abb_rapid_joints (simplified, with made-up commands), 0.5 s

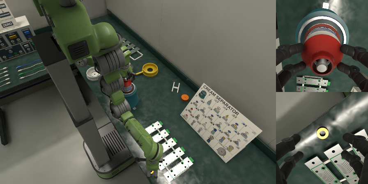R joints 90 -8 16 93 136 125 -9, 84 -540 866, 0 0 -100, 56 83 0, 74, tips 19 -45 146, 18 45 146, -18 45 146, -18 -45 147. L joints -48 -45 64 94 119 149 -7, 254 -1 995, -1 0 -100, 99 10 -1, 57, tips 18 37 136, 18 -36 136, -18 -36 136, -18 36 136. Torso joints 839. Base. Camera -136 -773 1919, 34 54 -77, 83 -55 -2
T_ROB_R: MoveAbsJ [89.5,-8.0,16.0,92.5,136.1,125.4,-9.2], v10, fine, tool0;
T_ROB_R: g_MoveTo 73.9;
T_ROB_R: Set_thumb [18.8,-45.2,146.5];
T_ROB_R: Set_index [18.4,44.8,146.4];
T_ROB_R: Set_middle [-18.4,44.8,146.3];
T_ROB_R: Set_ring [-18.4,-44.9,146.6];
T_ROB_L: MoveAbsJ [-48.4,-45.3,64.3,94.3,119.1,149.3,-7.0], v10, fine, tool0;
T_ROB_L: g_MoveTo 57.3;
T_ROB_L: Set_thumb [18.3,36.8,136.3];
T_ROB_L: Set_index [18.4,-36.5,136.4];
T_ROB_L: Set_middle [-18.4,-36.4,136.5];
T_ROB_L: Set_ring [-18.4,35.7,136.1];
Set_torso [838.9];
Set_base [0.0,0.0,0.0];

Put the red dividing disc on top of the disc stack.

T_ROB_R: MoveAbsJ [89.5,-8.0,16.0,92.6,136.1,125.4,-9.2], v10, fine, tool0;
T_ROB_R: g_MoveTo 74.7;
T_ROB_R: Set_thumb [18.8,-45.3,146.5];
T_ROB_R: Set_index [18.4,45.8,146.3];
T_ROB_R: Set_middle [-18.4,45.9,146.3];
T_ROB_R: Set_ring [-18.4,-45.4,146.6];
T_ROB_L: MoveAbsJ [-48.2,-44.2,60.6,95.6,121.2,146.7,-5.0], v30, fine, tool0;
T_ROB_L: g_MoveTo 42.3;
T_ROB_L: Set_thumb [18.3,29.8,133.8];
T_ROB_L: Set_index [18.4,-26.8,134.4];
T_ROB_L: Set_middle [-18.4,-28.3,134.4];
T_ROB_L: Set_ring [-18.4,27.7,134.2];
Set_base [-0.1,0.2,0.0];
